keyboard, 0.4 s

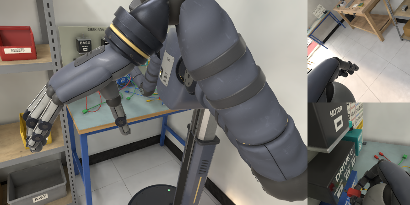R -154 464 1468, -30 80 53, 87 0 50, 2, tips 16 35 124, 16 60 126, 7 44 66, -10 42 58, -22 41 53. L -86 185 247, 0 100 0, 97 0 22, 96, tips 15 12 123, 21 -106 124, 4 -106 125, -13 -107 122, -28 -104 102. Base. Camera 666, 4 46 89, 100 -9 0

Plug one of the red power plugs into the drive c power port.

R> a5 f1 w3 k4 e4 l2 x2
